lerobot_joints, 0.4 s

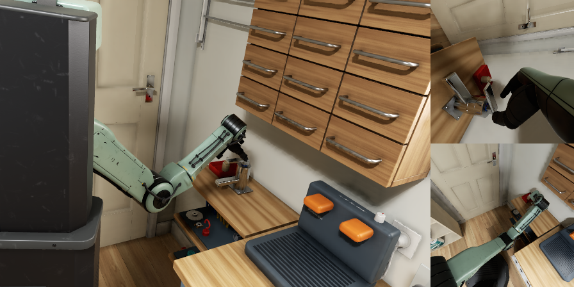R joints 55 37 85 28 -72 -87, 585 -576 165, 26 -67 -70, 94 34 2, 25, tips 19 25 149, 20 86 150, 8 53 79, -14 50 71. Torso joints 553. Base. Camera -593 -187 701, 90 -21 -38, -16 -97 16
{"j1.pos": 55.0, "j2.pos": 37.0, "j3.pos": 85.5, "j4.pos": 27.8, "j5.pos": -72.2, "j6.pos": -86.6, "grip.pos": 22, "thumb_x.pos": 19.5, "thumb_y.pos": 25.2, "thumb_z.pos": 148.7, "index_x.pos": 19.9, "index_y.pos": 85.5, "index_z.pos": 150.1, "middle_x.pos": 8.0, "middle_y.pos": 53.4, "middle_z.pos": 78.6, "ring_x.pos": -13.7, "ring_y.pos": 50.3, "ring_z.pos": 71.2, "t1.pos": 553.0, "forward.pos": 0.0, "left.pos": 0.0, "turn_left.pos": 0.0}

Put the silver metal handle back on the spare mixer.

{"j1.pos": 54.7, "j2.pos": 28.3, "j3.pos": 106.2, "j4.pos": 26.3, "j5.pos": -83.1, "j6.pos": -80.7, "grip.pos": 40, "thumb_x.pos": 19.5, "thumb_y.pos": 11.2, "thumb_z.pos": 148.7, "index_x.pos": 19.4, "index_y.pos": 101.1, "index_z.pos": 150.3, "middle_x.pos": 8.0, "middle_y.pos": 52.8, "middle_z.pos": 89.1, "ring_x.pos": -13.7, "ring_y.pos": 48.1, "ring_z.pos": 79.6, "t1.pos": 552.9, "forward.pos": 0.0, "left.pos": 0.0, "turn_left.pos": 0.0}
